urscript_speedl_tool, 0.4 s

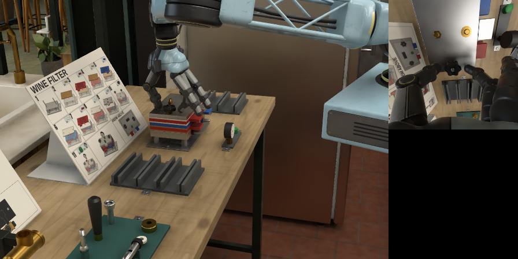R -87 552 1493, 1 100 0, 90 0 -43, 53, tips 0 -40 175, 30 112 167, 0 36 178, -30 110 168. Camera 684, -1 39 92, 100 2 0

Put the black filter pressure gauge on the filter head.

speedl(in_tool([0.000, 0.000, 0.000, 0.00, 0.00, 0.00]), a=5)
rq_move(134)
set_thumb([0.000, -0.009, 0.003])
set_index([0.000, 0.013, -0.012])
set_middle([0.000, 0.012, 0.000])
set_ring([0.000, 0.015, -0.012])
